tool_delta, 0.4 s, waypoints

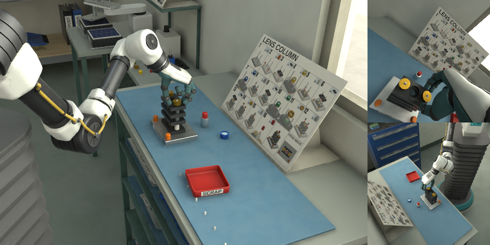R -15 584 1126, -1 100 1, 95 0 32, 33, tips 15 23 124, 24 71 125, 6 70 125, -10 40 66, -22 39 59. Base. Camera 1593, 1 51 86, 100 -1 0

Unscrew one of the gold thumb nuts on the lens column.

R500500500499499596486t500505500i500492500m500491500r500500500l500500500 B500500500
